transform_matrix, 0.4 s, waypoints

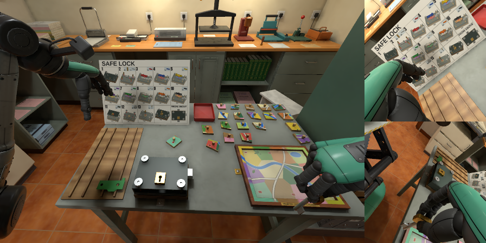R 301 -231 1003, 0 1 -100, -2 100 1, 2, tips 14 38 124, 23 55 126, 6 56 125, -10 43 56, -22 42 51. L 474 285 1068, 0 0 -100, -100 0 0, 96, tips 15 12 123, 21 -106 124, 4 -106 125, -13 -107 122, -28 -104 102. Base. Head 6 34. Camera 142 10 1307, 75 9 -65, 11 -99 -1
right matrix: -1.000 -0.025 0.003 0.301 -0.025 1.000 0.010 -0.231 -0.004 0.010 -1.000 1.003; gripper: 0.002; thumb: 0.014 0.038 0.124; index: 0.023 0.055 0.126; middle: 0.006 0.056 0.125; ring: -0.010 0.043 0.056; little: -0.022 0.042 0.051
left matrix: 0.000 -1.000 0.000 0.474 -1.000 0.000 -0.002 0.285 0.002 0.000 -1.000 1.068; gripper: 0.096; thumb: 0.015 0.012 0.123; index: 0.021 -0.106 0.124; middle: 0.004 -0.106 0.125; ring: -0.013 -0.107 0.122; little: -0.028 -0.104 0.102
base: 0.000 0.000 0.000
head: 0.110 0.591

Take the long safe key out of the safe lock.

right matrix: -1.000 -0.025 -0.002 0.296 -0.025 1.000 0.003 -0.262 0.002 0.003 -1.000 1.003; gripper: 0.000; thumb: 0.017 0.061 0.115; index: 0.021 0.042 0.120; middle: 0.005 0.046 0.119; ring: -0.010 0.043 0.055; little: -0.021 0.041 0.051
left matrix: 0.000 -1.000 0.000 0.474 -1.000 0.000 0.000 0.285 0.000 0.000 -1.000 1.067
